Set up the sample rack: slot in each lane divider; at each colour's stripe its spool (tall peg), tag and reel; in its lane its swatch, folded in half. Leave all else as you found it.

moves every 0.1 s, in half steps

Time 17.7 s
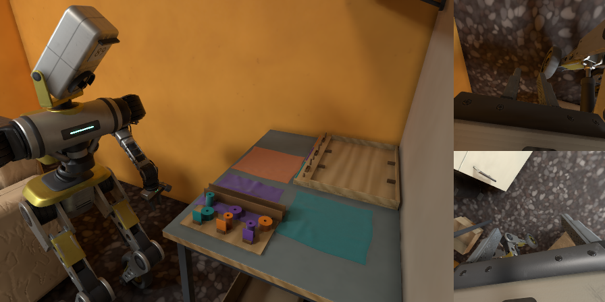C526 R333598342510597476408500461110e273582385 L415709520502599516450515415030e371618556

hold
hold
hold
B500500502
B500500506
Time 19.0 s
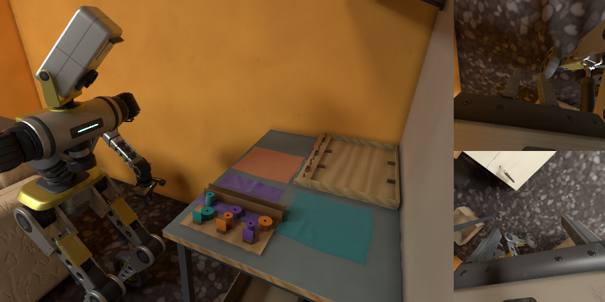C526 R359598339515597479418500443110e290582370 L403709529498599516468515407030e355618555

B500500559
R502500500 B500500563
L498500502 B500500567
B500500571
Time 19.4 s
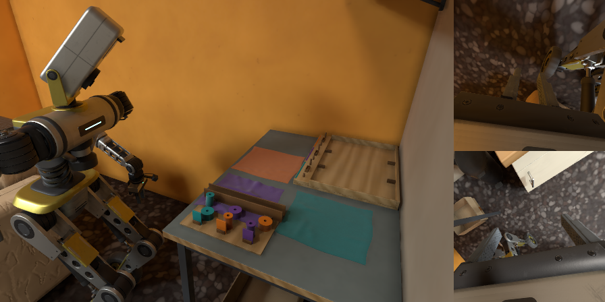C526 R384598340518597482430500428110e309582357 L390709535495599516486515402030e338617552

B500500575
B500500578
B500500581
L500500500500498500500 B500500582
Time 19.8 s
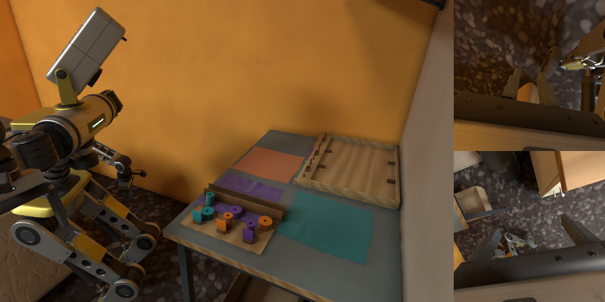C526 R413598348522597487449500414110e336582347 L373709539492599514510515402030e319617543

B500500584
B500500585
B500500586
B500500586
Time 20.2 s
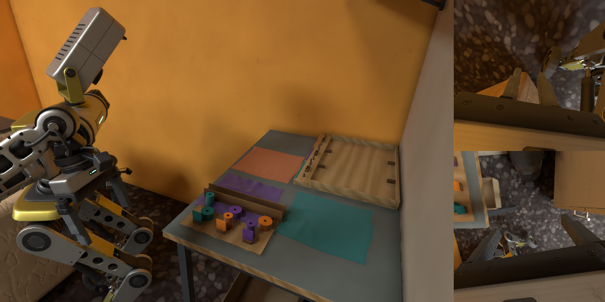C526 R442598364525597493473500404110e367582344 L354709539488599511535515408030e301617529

B500500586
B500500585
B500500583
B500500581
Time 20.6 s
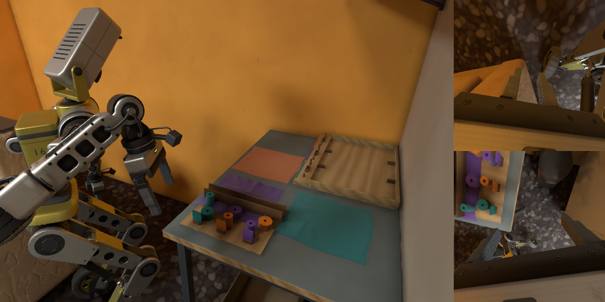C526 R465598386526597499498500400110e398582348 L337709534486599508558515420030e287617511

B500500579
B500500577
B500500574
B500500570
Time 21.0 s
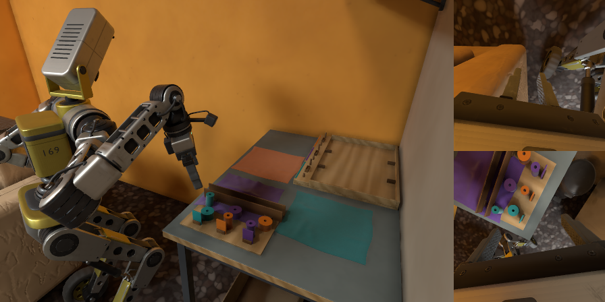C526 R481598411525597505520500402110e425582359 L322709525484599505574515435030e279617491

B500500566
B500500562
B500500557
L502500500 B500500552
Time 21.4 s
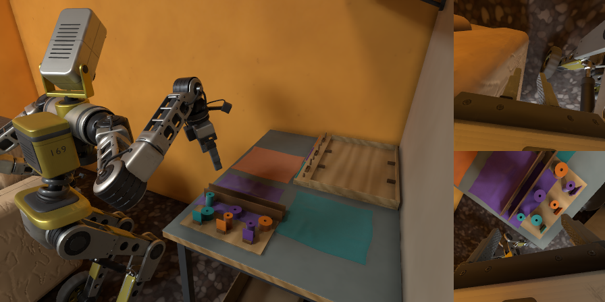C526 R489598433524597510538500407110e444582372 L312709517484599502585515449030e276617475

B500500547
R500500498 B500500541
B500500535
B500500529
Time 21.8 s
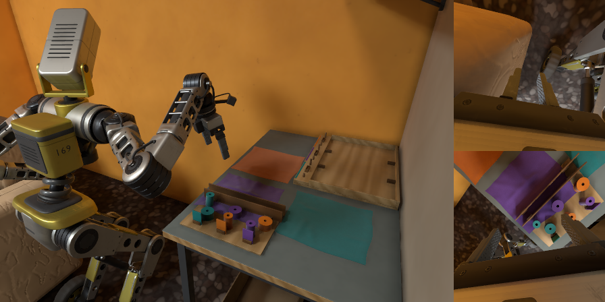C526 R492598447523597512548500412110e455582383 L307709510484599500590515460030e276618464

B500500523
B500500517
R500500498 L500500502500502500500 B500500511
hold
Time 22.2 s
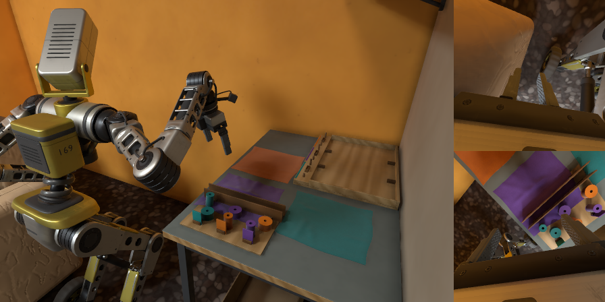C526 R493598453522597513552500415110e459582388 L305709508484599499592515463030e276618459

B505500500
B515500499
B526500500
B535500500
